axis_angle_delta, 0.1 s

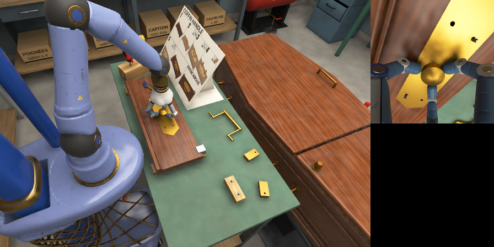R 361 155 45, 0 0 -100, 100 2 0, 39, tips 0 -28 132, 24 14 133, -24 13 133. Base. Camera 187 -467 809, 25 56 -79, 92 -38 2

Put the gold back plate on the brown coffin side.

position: 0.0 0.0 0.0; gripper: 4.8; thumb: 0.0 -0.4 0.0; index: 0.4 0.3 0.0; middle: -0.4 0.3 0.0
